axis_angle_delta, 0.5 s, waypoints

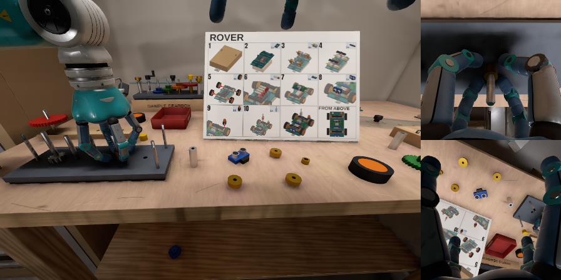R 354 17 247, 0 0 -100, 0 100 0, 126, tips 0 -73 123, 72 0 123, 0 72 123, -72 0 123. L 343 293 35, 0 0 -100, 92 -39 0, 29, tips 0 22 123, 22 0 123, 0 -21 123, -21 0 123. Base. Head 19 29. Camera 163 30 204, 83 29 -48, 33 -94 0

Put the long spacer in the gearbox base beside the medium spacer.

right position: 0.0 0.0 0.0
left position: 0.0 -0.1 3.0; gripper: 3.0; thumb: 0.0 0.1 0.0; index: 0.0 0.0 0.0; middle: 0.0 0.0 0.0; ring: 0.0 0.0 0.0
